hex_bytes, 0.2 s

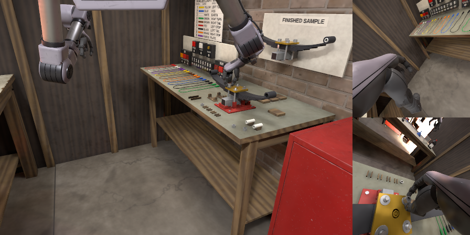R 285 366 1242, -1 99 13, -99 -3 11, 6, tips 15 32 124, 22 62 125, 5 44 74, -11 40 66, -27 38 60. L -449 210 1208, 0 100 0, 0 0 -100, 38, tips 15 -10 115, 24 -82 117, 5 -43 74, -11 -40 66, -27 -38 59. Base. Camera 1353, 0 41 91, 100 1 0

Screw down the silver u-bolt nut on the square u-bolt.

7FF7F37FC8507F19E1FFF80886F7DA7F87927DA8008037D88018027DD8028007DF8008008008008008009BA800800800800800800800800800800800800800800800800800800
